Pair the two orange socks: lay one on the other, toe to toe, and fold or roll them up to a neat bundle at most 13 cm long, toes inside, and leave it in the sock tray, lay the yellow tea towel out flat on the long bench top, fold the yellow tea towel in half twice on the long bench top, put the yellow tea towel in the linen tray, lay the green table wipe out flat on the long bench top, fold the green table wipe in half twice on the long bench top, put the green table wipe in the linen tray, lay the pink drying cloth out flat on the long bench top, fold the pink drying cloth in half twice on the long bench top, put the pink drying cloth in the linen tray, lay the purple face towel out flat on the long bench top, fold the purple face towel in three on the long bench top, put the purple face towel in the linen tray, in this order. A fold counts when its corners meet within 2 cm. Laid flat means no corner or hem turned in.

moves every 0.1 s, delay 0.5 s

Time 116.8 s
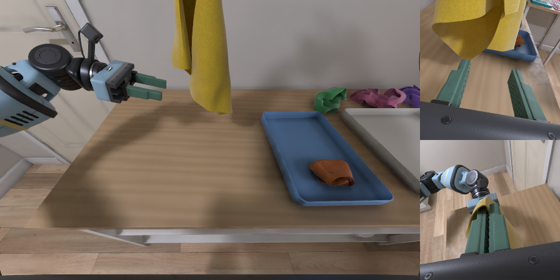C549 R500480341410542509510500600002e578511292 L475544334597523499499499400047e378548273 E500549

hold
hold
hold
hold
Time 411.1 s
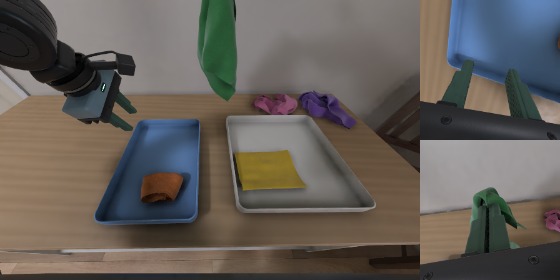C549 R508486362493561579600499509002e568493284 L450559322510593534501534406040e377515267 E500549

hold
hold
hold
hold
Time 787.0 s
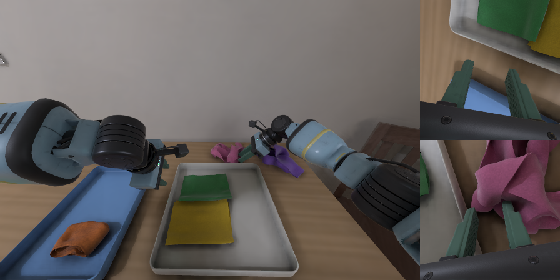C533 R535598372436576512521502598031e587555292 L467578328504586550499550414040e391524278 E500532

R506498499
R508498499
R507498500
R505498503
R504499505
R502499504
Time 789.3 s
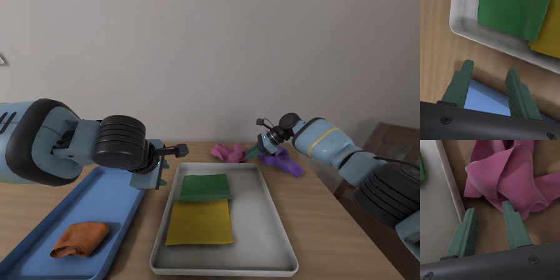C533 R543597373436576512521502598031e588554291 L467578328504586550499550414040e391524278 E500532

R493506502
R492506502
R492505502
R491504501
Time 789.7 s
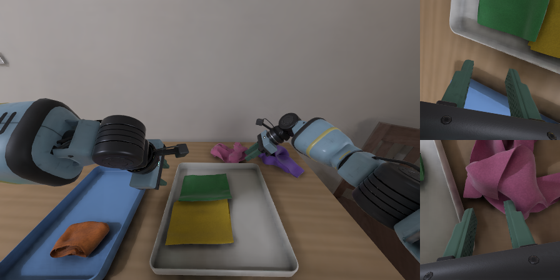C533 R542597374436576512521502598039e587554292 L467578328504586550499550414040e391524278 E500532

R491503500
R493502500
R496502500
R498501500
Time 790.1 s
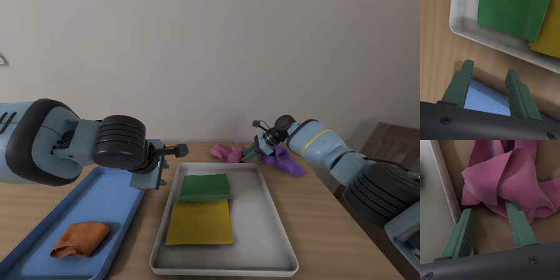C533 R539600375436576512520502598039e583555293 L467578328504586550499550414040e391524278 E500532

hold
hold
R500500499500500500494
R499500498500500500488
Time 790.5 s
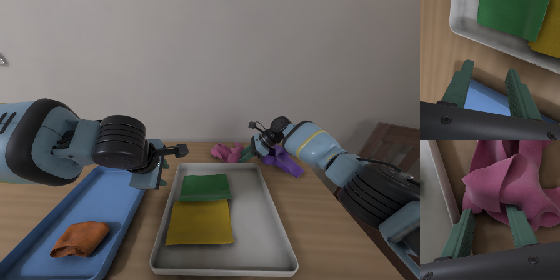C533 R536601375436576512521502598039e582555293 L467578328504586550499550414040e391524278 E500532

R499501498
R499501498500500500493
R499500498
R500500498
Re503497500
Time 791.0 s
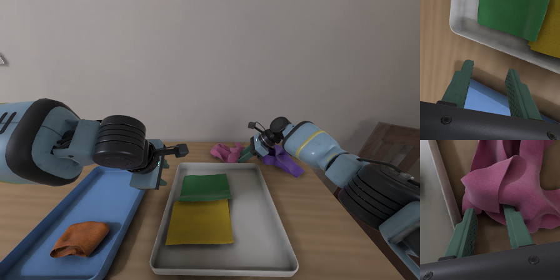C533 R535601374436576512521501598027e583556293 L467578328504586550499550414040e391524278 E500532

hold
hold
R500500500500500501493
hold
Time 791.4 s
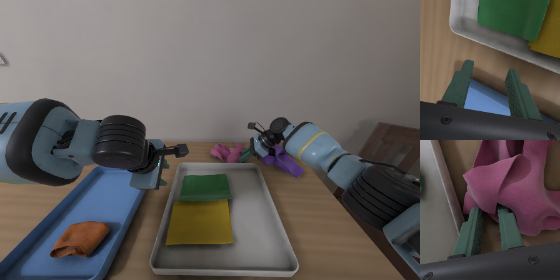C533 R535601373436576512521501598020e584556292 L467578328504586550499550414040e391524278 E500532

R500500500500500500500
hold
hold
R500500500500500500495
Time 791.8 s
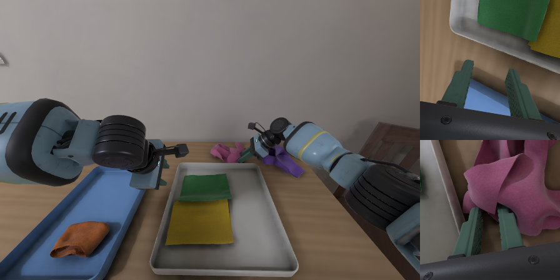C533 R535601373435575512521502598013e585555292 L467578328504586550499550414040e391524278 E500532

hold
hold
hold
hold
hold
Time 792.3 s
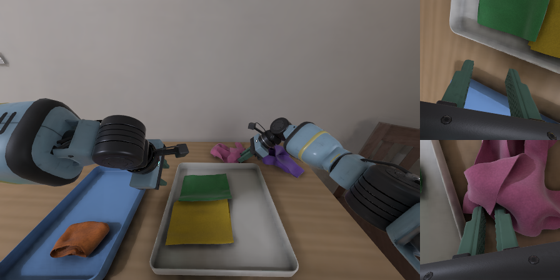C533 R535601373436576512521502598006e585556292 L467578328504586550499550414040e391524278 E500532

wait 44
R500500501500500500495
hold
hold
hold
hold
hold
R501499500
R502496499
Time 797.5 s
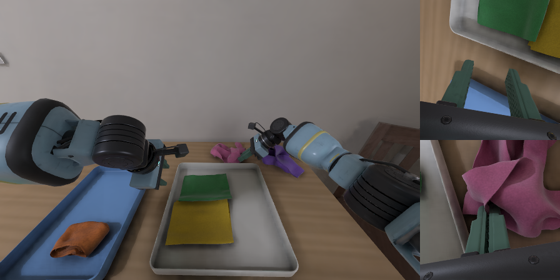C533 R535601374436576512521502598001e584555292 L467578328504586550499550414040e391524278 E500532

R503492498
R504489498
R505488498
R504490498
R503493498
R501496498
hold
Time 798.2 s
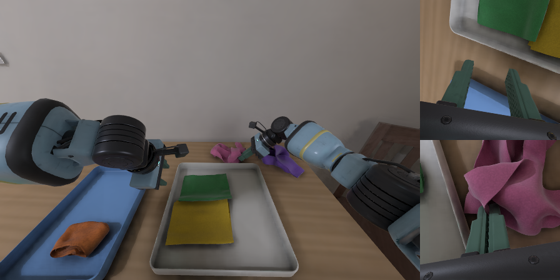C533 R536599373436576512521501598001e586554292 L467578328504586550499550414040e391524278 E500532

hold
hold
hold
R499493499503499499500
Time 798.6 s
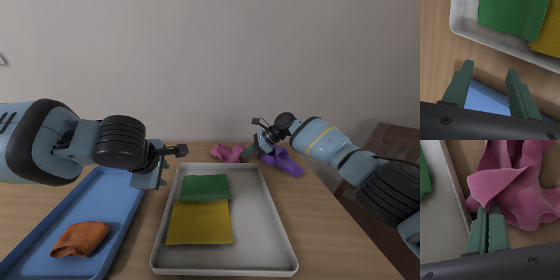C533 R538595372436576512521501598001e589553291 L467578328504586550499550414040e391524278 E500532

R498485499506498497500
R497477498508497495500
R495473496509496495500
R495470496510496494500e513481496
R494471496511496493500
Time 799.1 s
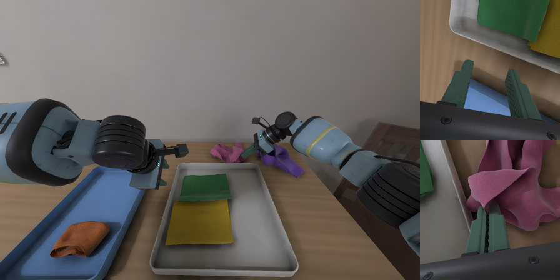C533 R538594372436576513521501598001e590553291 L467578328504586550499550414040e391524278 E500532

R493472496511496493500
R494474496511496493500
R495474495511497492500
R495474494511497492500
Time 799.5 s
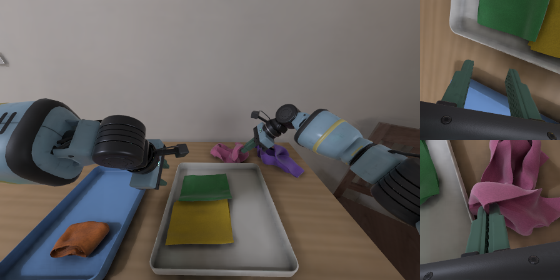C533 R536584371440578519515487598001e596547289 L467578328504586550499550414040e391524278 E500532

R496479495509498494500
R497486497505498496500
R498494499502499498500e500492499
hold
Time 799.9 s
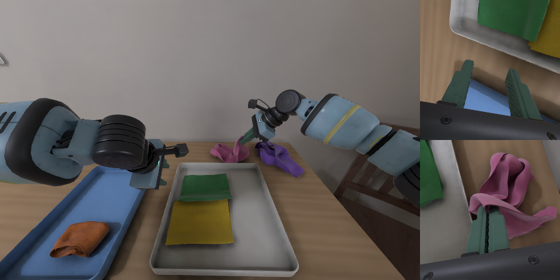C533 R534572369448580529507470595001e599539287 L467578328504586550499550414040e391524278 E500532

hold
hold
hold
hold
